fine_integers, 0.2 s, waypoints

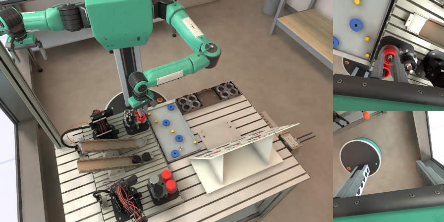R 294 -449 1168, -1 -1 -100, 0 -100 1, 110. L 564 19 960, 0 0 -100, 39 -92 0, 19. Base. Camera 1331 -14 1926, -61 12 -78, 21 98 -1
29430,-44950,116850,31344,3,-170,11000,56363,1889,96029,-30764,-6262,12,1882,0,0,0

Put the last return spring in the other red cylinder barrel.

29470,-44922,116851,31342,2,-178,11000,59636,5108,95450,-30662,-6665,30,1882,0,0,2
